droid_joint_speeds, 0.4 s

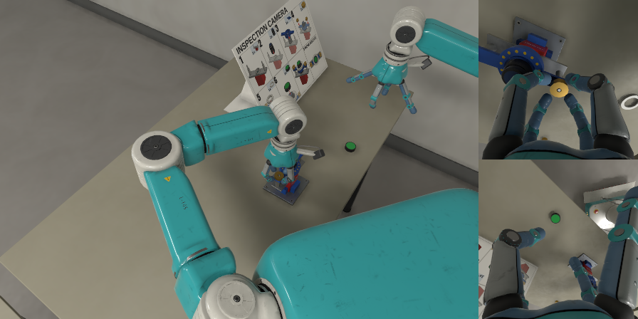R joints 86 61 -60 91 98 -102 -74, 498 -276 219, 0 0 -100, -55 84 0, 50, tips 0 -32 123, 93 0 111, 0 32 123, -95 0 110. L joints 90 32 -74 101 -88 89 -79, 407 40 115, 0 0 -100, -97 -25 0, 30, tips 0 22 123, 22 0 123, 0 -22 123, -21 0 123. Torso joints 407. Camera -109 305 897, 60 -18 -78, -29 -96 0

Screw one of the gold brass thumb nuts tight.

[0.00, 0.00, 0.00, 0.00, 0.00, 0.00, 0.00, 0.60, 0.000, 0.000, 0.000, 0.000, 0.000, 0.000, 0.000, 0.000, 0.000, 0.000, 0.000, 0.000, 0.00, 0.00, 0.00, 0.00, 0.00, 0.00, 0.03, 0.83, 0.000, -0.012, 0.000, -0.010, 0.000, 0.001, 0.000, 0.011, 0.001, 0.009, 0.000, 0.004, 0.000]
